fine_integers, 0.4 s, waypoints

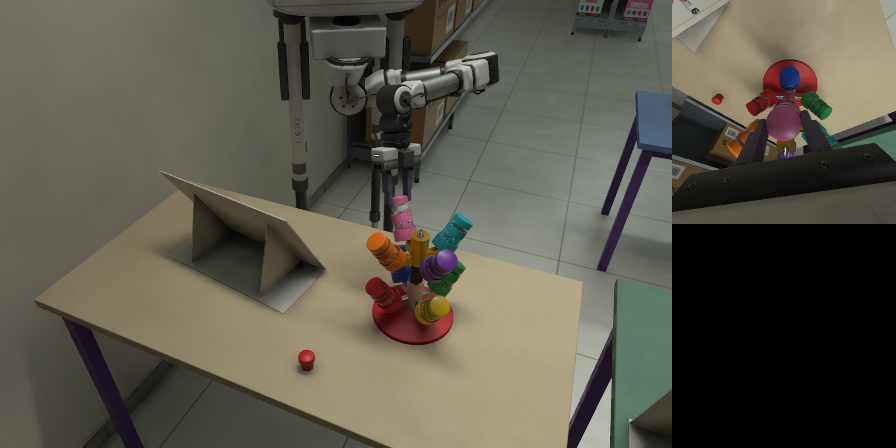R 636 72 275, 35 2 -93, -46 88 -15, 45. Base. Camera 1608 -149 926, -80 6 -59, 9 100 -2
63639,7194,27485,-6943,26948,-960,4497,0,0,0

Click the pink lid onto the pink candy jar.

64246,7376,26731,-6943,26944,-972,3509,-10,-2,0
